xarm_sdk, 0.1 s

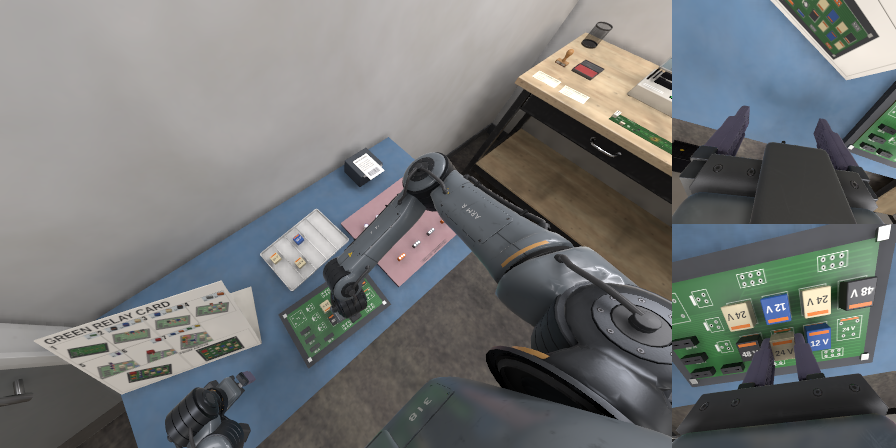R 262 -122 906, 1 0 -100, -5 -100 0, 30. L 276 250 960, 0 0 -100, 17 -99 0, 94. Base. Camera 209 -38 1738, 34 -27 -90, -61 -79 0
right.set_servo_cartesian([262.2, -122.1, 905.9, -180.0, -0.3, -3.0])
right.set_gripper_position(270)
left.set_servo_cartesian([275.5, 250.3, 960.3, -179.9, 0.0, 9.6])
left.set_gripper_position(850)
base.move(0.0, 0.0, 0.0)

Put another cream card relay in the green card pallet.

right.set_servo_cartesian([262.8, -121.3, 902.4, -179.9, -0.3, -3.0])
right.set_gripper_position(189)
left.set_servo_cartesian([275.7, 250.5, 960.1, -179.9, 0.0, 9.6])
base.move(-0.1, 0.1, 0.0)
